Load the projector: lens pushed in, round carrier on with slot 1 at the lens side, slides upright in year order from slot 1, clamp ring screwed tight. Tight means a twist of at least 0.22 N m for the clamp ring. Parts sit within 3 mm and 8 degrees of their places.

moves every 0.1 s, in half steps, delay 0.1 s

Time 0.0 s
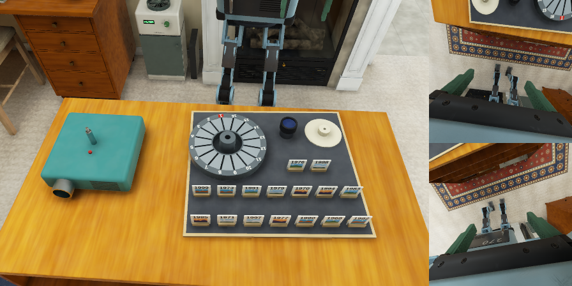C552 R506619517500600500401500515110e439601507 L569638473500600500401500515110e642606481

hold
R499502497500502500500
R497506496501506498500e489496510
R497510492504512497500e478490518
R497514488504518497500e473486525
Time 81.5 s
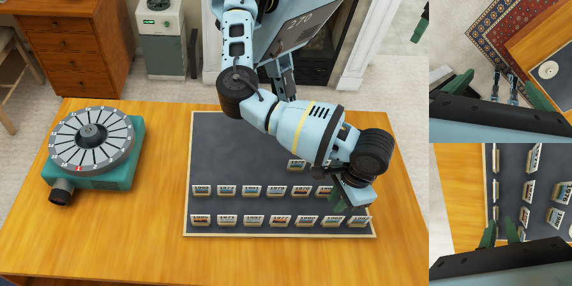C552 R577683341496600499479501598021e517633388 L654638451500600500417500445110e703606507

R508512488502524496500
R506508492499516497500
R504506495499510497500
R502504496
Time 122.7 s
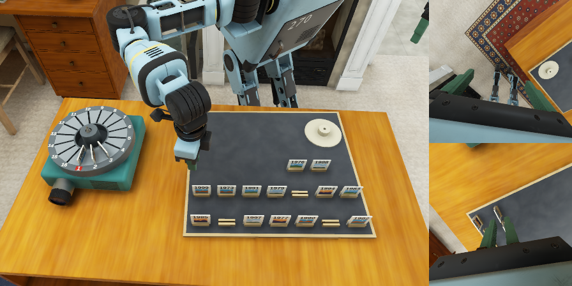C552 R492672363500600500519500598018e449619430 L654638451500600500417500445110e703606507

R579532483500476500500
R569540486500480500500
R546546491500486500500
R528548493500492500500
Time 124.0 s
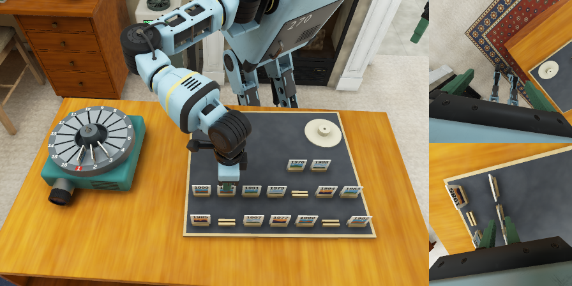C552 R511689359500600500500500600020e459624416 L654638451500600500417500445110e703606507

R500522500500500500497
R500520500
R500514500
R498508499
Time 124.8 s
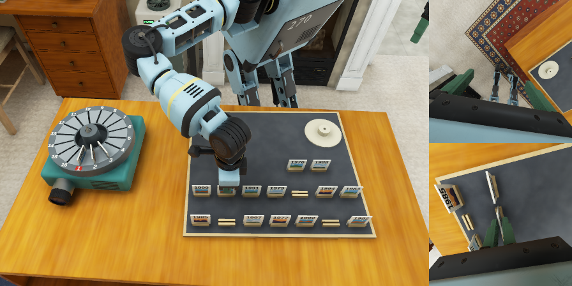C552 R511694359500600500500500600010e460625415 L654638451500600500417500445110e703606507

hold
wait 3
R500490500
R500478500
R500458500
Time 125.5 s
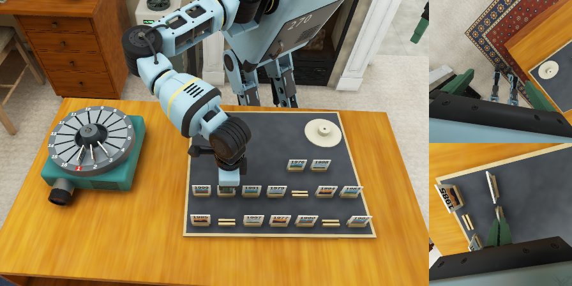C552 R511693359500600500500500600002e460625415 L654638451500600500417500445110e703606507

R498442499
R497428501503502499500
R492420503
R476426508500504500500
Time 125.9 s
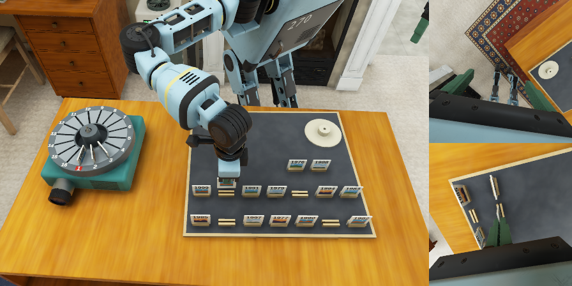C552 R510681359500600500501500600002e459623416 L654638451500600500417500445110e703606507

R458438518500506500500
R440456524500510500500
R424472528502514501500e464494552
R415480528502514501500
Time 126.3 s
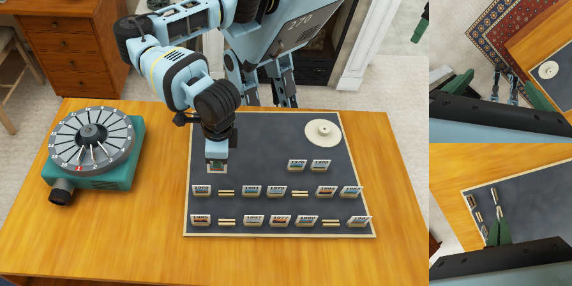C552 R502668363500600500505500600002e454620422 L654638451500600500417500445110e703606507

R414482527500514500500
R412480526500516500500e470496559
R414482527500516500500
R414484527500514500500
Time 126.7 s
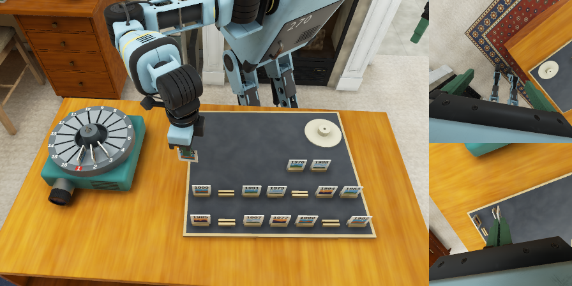C552 R483663369500600501517499599002e447619435 L654638451500600500417500445110e703606507

R413486529501514503500
R414478527501516503500
R415480530502516501500
R416486533500514500500
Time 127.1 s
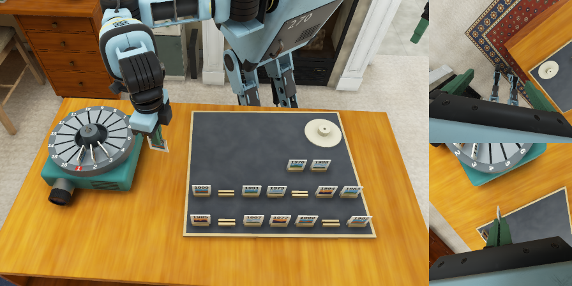C552 R465659374500600501528499596002e442618447 L654638451500600500417500445110e703606507

R416490533500514500500e492482549
R415494530499516502500
R418498527499514502500
R430512522500512500500
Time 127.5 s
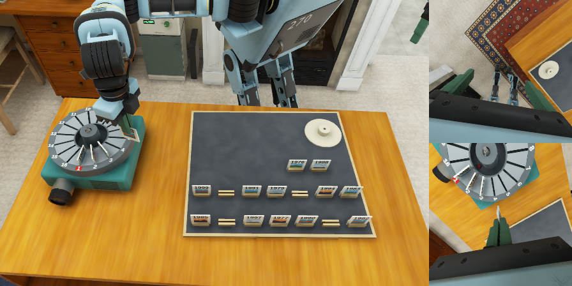C552 R446657381500600501538499592002e440615457 L654638451500600500417500445110e703606507

R445530518502510501500
R462540510
R478544505499504502500
R490536502e499514506
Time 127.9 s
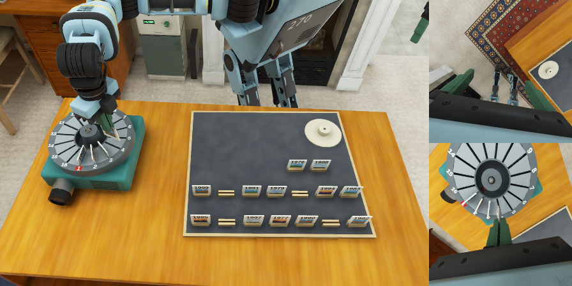C552 R434662385500600501545499589002e440615461 L654638451500600500417500445110e703606507

R496526503
hold
hold
R503500499
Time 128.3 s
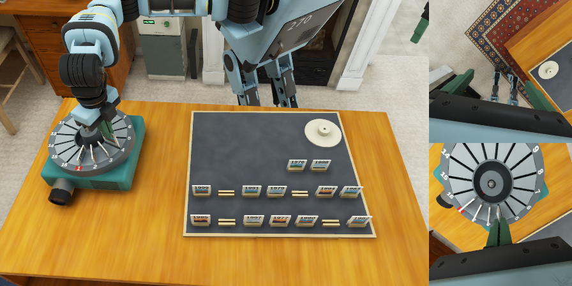C552 R432668385499600501546500589002e440617462 L654638451500600500417500445110e703606506

hold
R500502500
R497504501
R497506501
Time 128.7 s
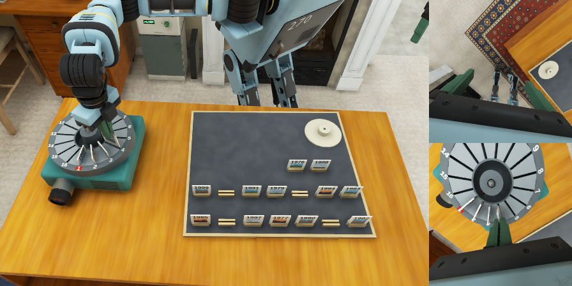C552 R433668385499600501546500589002e440617462 L654638451500600500417500445110e703606506

R497506501
R500506500
hold
R502502501
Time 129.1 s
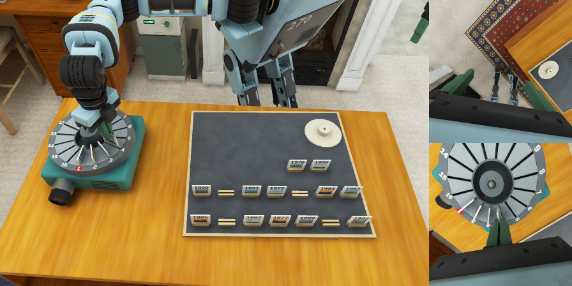C552 R432670385500600501546500589002e440617462 L654638451500600500417500445110e703606506

hold
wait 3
R498502499
R498506499
R500510500
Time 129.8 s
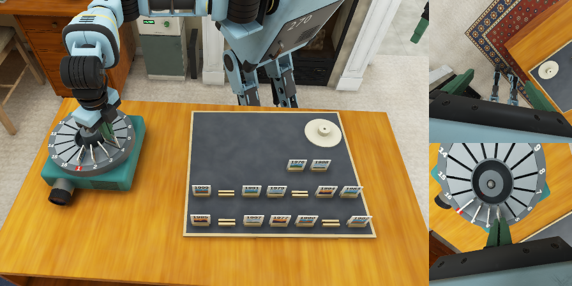C552 R432670386500600501546500589002e440617462 L654638451500600500417500445110e703606506

R500510500
R500508500
R500506500
R500508500
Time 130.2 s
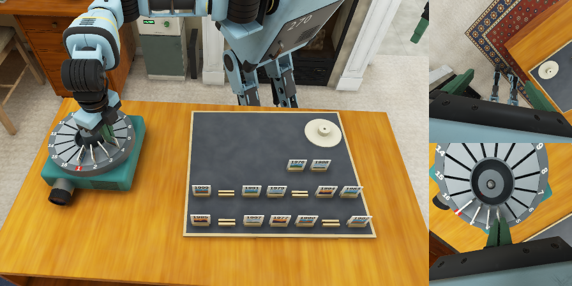C552 R432672386500600501546500589002e440617462 L654638451500600500417500445110e703606506

R500510500
R500512500
R498512499
R498512499
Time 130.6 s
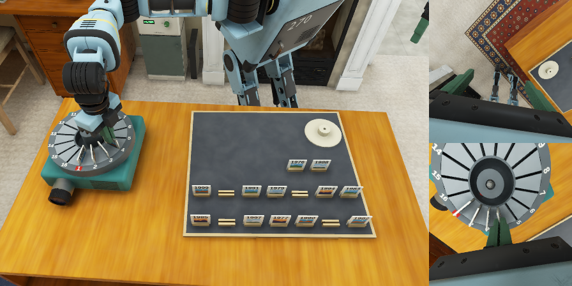C552 R432674386500600501546499589002e440617462 L654638451500600500417500445110e703606506

R500510500
R500508500
R500506500
R500504500
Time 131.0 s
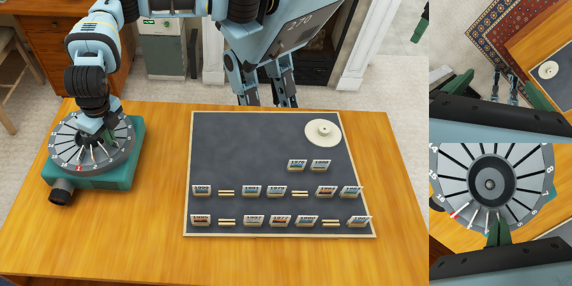C552 R432676385500600501546499589002e440617462 L654638451500600500417500445110e703606506

R500504500
hold
hold
hold
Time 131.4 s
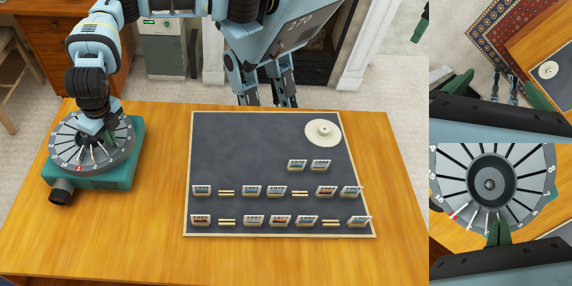C552 R432677385500600501546500589002e440618462 L654638451500600500417500445110e703606506

R500500500500500500515
R500500500500500500508
hold
hold
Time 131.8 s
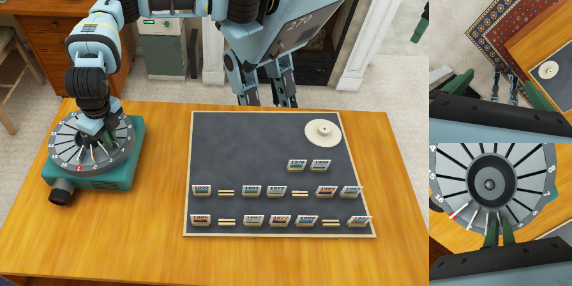C552 R432677385500600501546500589010e440618462 L654638451500600500417500445110e703606506

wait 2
R500490500
R500478500
R503460499e499498502
R509448500500498500500
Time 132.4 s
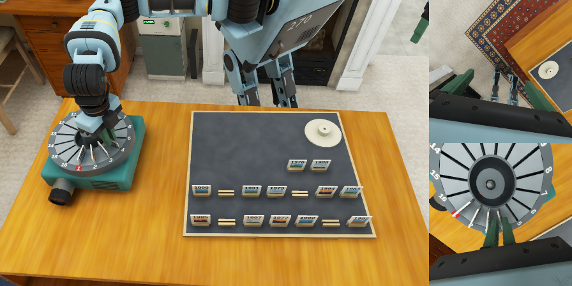C552 R432674385499600501546500589010e440617462 L654638451500600500417500445110e703606506

R527446500
R546456497500496500505
R567474494501492498500
R582492491501490498500e502504486
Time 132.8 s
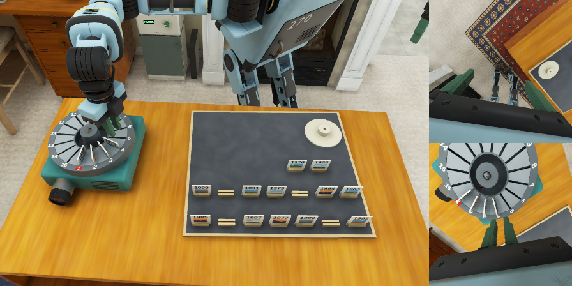C552 R439663385500600500543500590015e440615462 L654638451500600500417500445110e703606507

R590502492500490500500
R594506499500490500500
R596506499500490500500e501504479
R596508495501490498500
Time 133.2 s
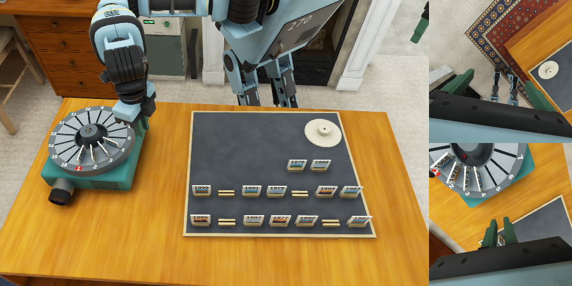C552 R459664384499600501536500593015e440615459 L654638451500600500417500445110e703606506

R596508495501490498500
R595506497500490500505
R595504497500490500500e509508453
R595508497501490498500
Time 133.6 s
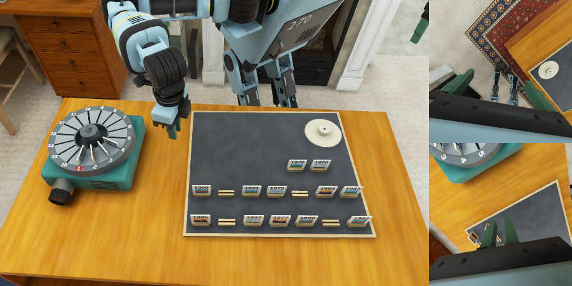C552 R479665384499600500529500596020e441616451 L654638451500600500417500445110e703606506

R594510494501490498500
R594510494500490500500
R596508495498490499500
R596512495498490499500
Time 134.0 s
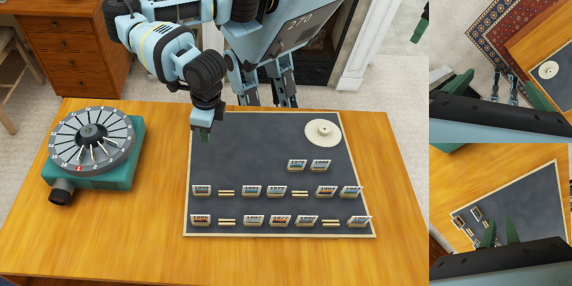C552 R500667383499600501522500598020e445617439 L654638451500600500417500445110e703606507

R597512493501490498503
R597512493501490498500
R597514493500490500495
R596516495500490500500
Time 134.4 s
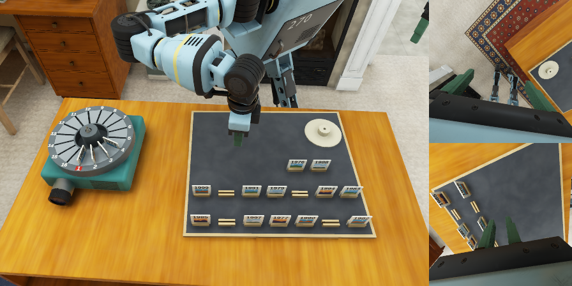C552 R521670381500600500515500599023e454620423 L654638451500600500417500445110e703606507

R596518495500490500500
R597520493500490500500
R597518493498490499500
R593516491498490499500e573512444
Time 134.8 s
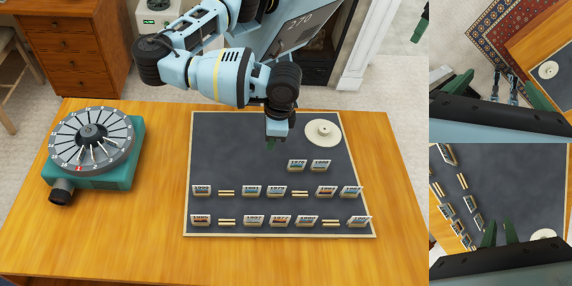C552 R542674380499600501507499600018e468624407 L654638451500600500417500445110e703606507

R585524494501492498500
R573534495501492498500
R552544498
R531546500498496499500
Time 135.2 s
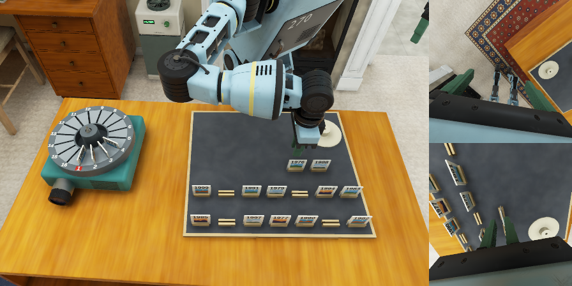C552 R559680379500600501501499600018e483628397 L654638451500600500417500445110e703606507

R515538501
R504526502
R500512500
hold
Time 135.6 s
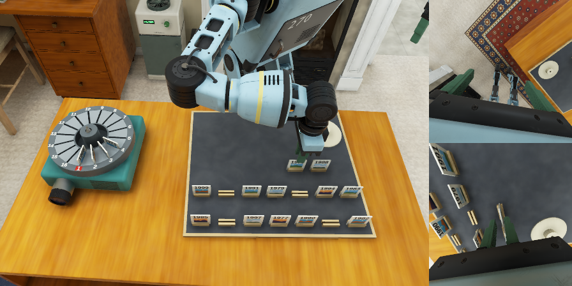C552 R562687379500600500500500600018e487631395 L654638451500600500417500445110e703606507

hold
hold
R497510501500502500503
R496520503500502500495
R496524505
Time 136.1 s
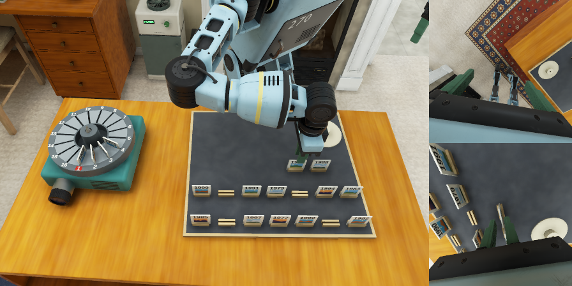C552 R562688379500600500500500600021e486632396 L654638451500600500417500445110e703606507

R498524504500500500496
R499520502
R500514500
R501508498
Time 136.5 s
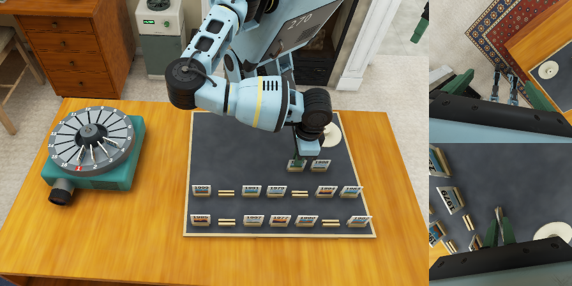C552 R561693380500600500501500600011e486634396 L654638451500600500417500445110e703606507

hold
hold
R500498500500500500489
hold
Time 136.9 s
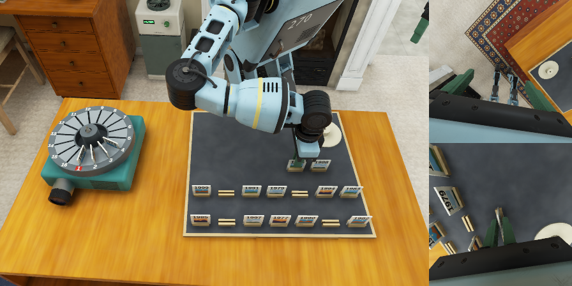C552 R561694380500600500501500600011e486634396 L654638451500600500417500445110e703606507

hold
hold
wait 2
R501490503
R501478503
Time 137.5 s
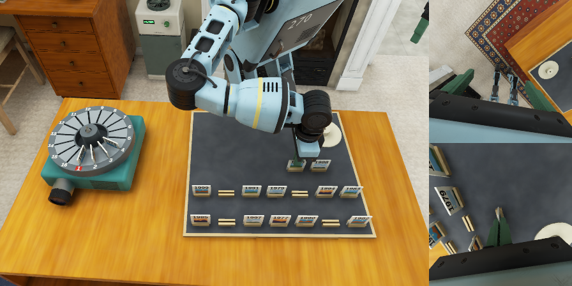C552 R561694380500600500501500600002e486634396 L654638451500600500417500445110e703606507

R501458503
R500440504
R496426503e497470496
R489420499
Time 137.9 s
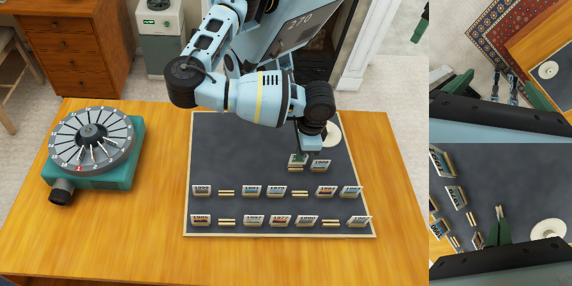C552 R561686380500600500501500600002e486631396 L654638451500600500417500445110e703606507

R471430500
R453442502
R431466505500502500500
R415482506
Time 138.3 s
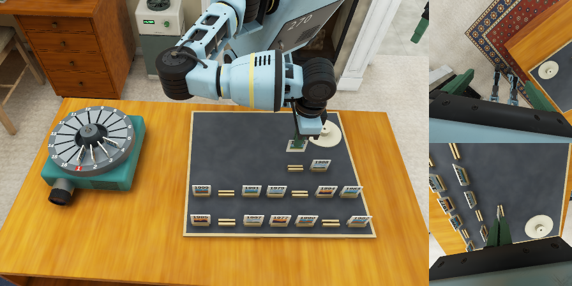C552 R556670381500600500501500600002e481625398 L654638451500600500417500445110e703606507

R407486509502502501500
R404486510
R402488510500502500500
R400488510
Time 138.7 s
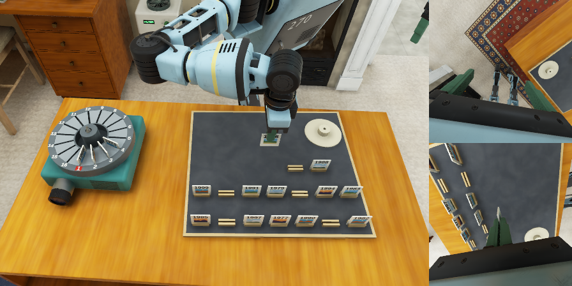C552 R536667382500600501502499600002e465623409 L654638451500600500417500445110e703606507

R403488509499502502500
R405488508
R406490510502502501500e455492576
R407490513
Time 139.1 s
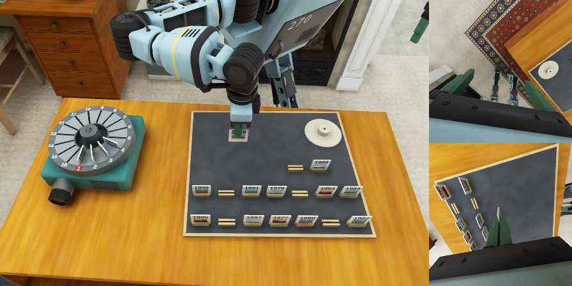C552 R515664384500600500503500600002e451619426 L654638451500600500417500445110e703606507

R405486514500502500500
R403482513
R401484512e477498571
R402486510502502501500
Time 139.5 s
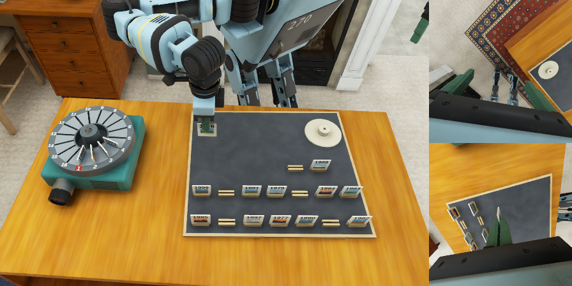C552 R492661387500600500504500600002e442618447 L654638451500600500417500445110e703606507

R404488510
R409490509499502502500
R409490509499502502500e495482553
R406492510
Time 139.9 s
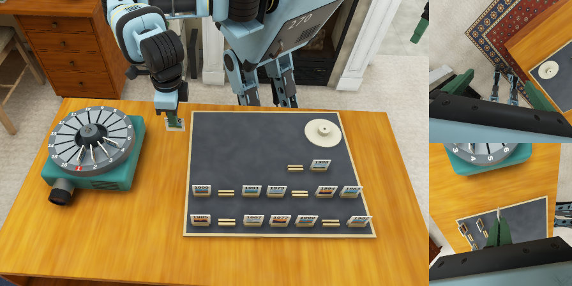C552 R474658389500600501505499600002e440617457 L654638451500600500417500445110e703606507

R405490508500502500500
R404488505
R404492505
R405498508501502503500e502476519
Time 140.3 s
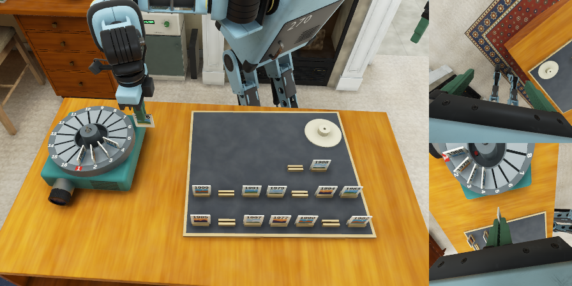C552 R453656390501600501507499600002e440614465 L654638451500600500417500445110e703606506

R419512508
R437528507499502502500
R462544506
R482550505
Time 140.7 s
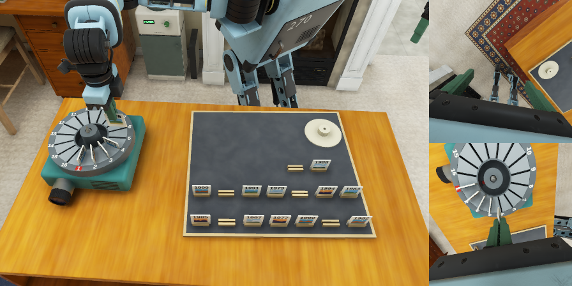C552 R436659392500600501508499600002e440611468 L654638451500600500417500445110e703606506

R495542502
R497528501
R500514500
hold
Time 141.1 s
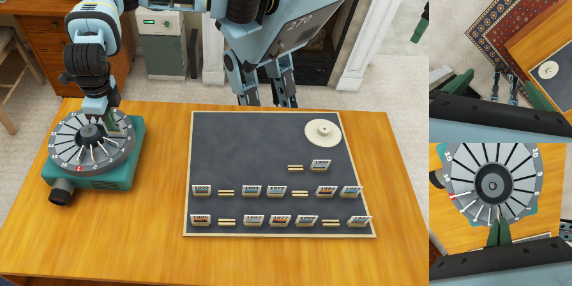C552 R433668392500600501508499600002e440613469 L654638451500600500417500445110e703606506

R500500500
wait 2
R502504501
R501508503
R499508502
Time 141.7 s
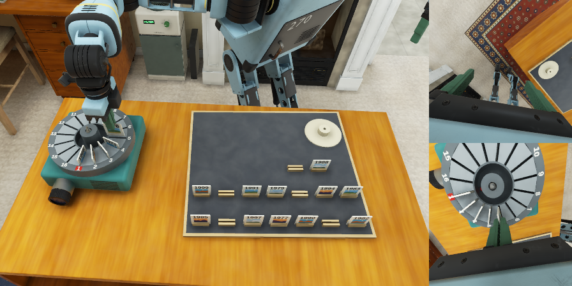C552 R433668393500600501508499600002e440613469 L654638451500600500417500445110e703606506

R498506499
R500506500
hold
R499502502
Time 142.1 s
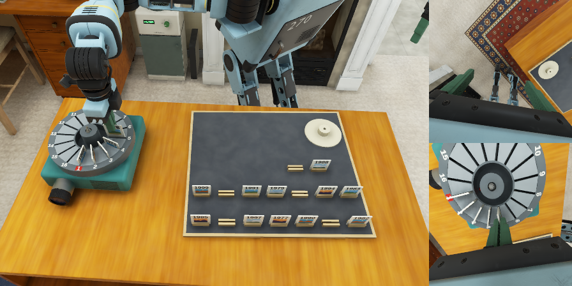C552 R433670393500600501508499600002e440613469 L654638451500600500417500445110e703606506

hold
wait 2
R503502499
R504502497
R504502497
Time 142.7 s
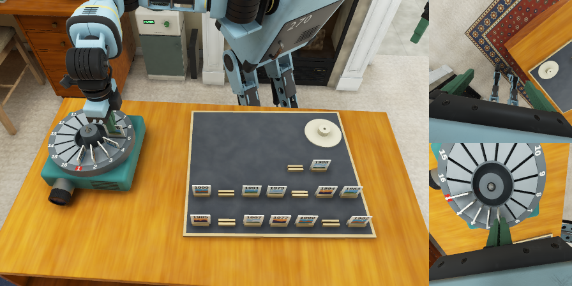C552 R433671393500600501508499600002e440613469 L654638451500600500417500445110e703606506

hold
hold
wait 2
R500502500
R499504502
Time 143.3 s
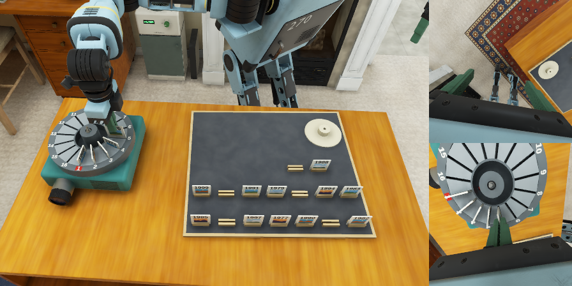C552 R434671393500600501508499600002e440613469 L654638451500600500417500445110e703606506

R500504500
R500500500
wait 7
R498500499
hold
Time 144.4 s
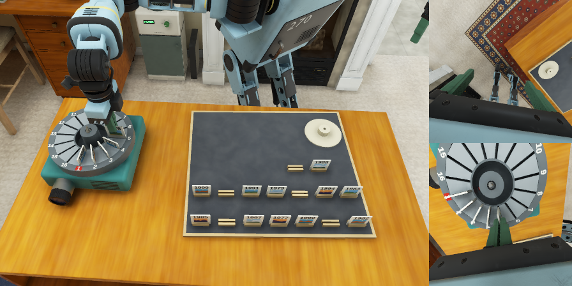C552 R434671393500600501508499600002e440613469 L654638451500600500417500445110e703606506

R497502501
hold
R499502502
R500504500
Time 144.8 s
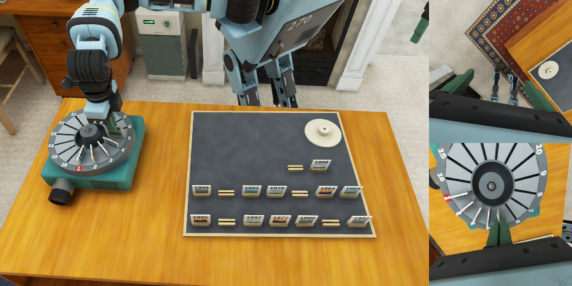C552 R433671393500600501508499600002e440613469 L654638451500600500417500445110e703606506

R500506500
R501508498
R503510499
R503512499
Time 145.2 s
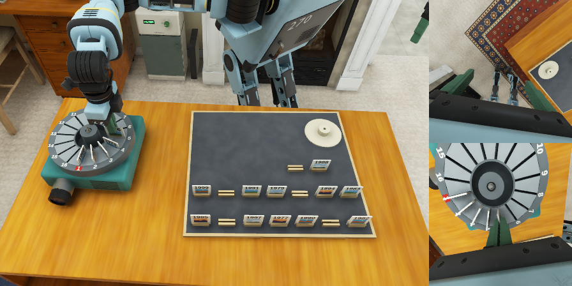C552 R433672393500600501508499600002e440613469 L654638451500600500417500445110e703606506

R500512500
R500510500
R502510501
R502510501
